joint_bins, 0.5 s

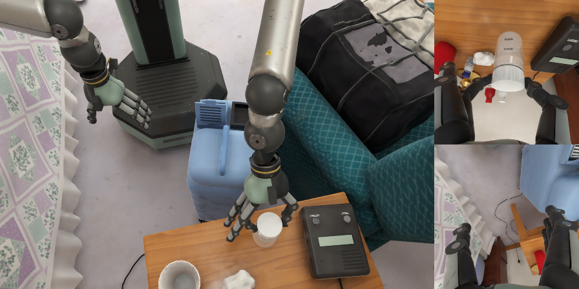R joints 98 32 -108 116 -72 -8 97, 481 -119 157, 14 4 -99, 25 96 7, 126, tips 0 -75 145, 23 74 147, 0 74 147, -23 74 147. L joints 90 18 -113 51 -43 -6 35, 830 186 153, 56 -3 -83, 5 100 0, 50, tips 0 37 145, 23 -89 140, 0 -31 146, -23 -90 140. Torso joints 524. Camera 966 53 879, -44 8 -90, 21 98 -2

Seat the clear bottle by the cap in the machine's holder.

128 128 128 127 128 128 128 255 128 128 128 128 128 128 128 128 128 128 128 128 150 147 137 171 107 116 142 71 128 128 128 128 134 130 128 128 128 128 132 130 129
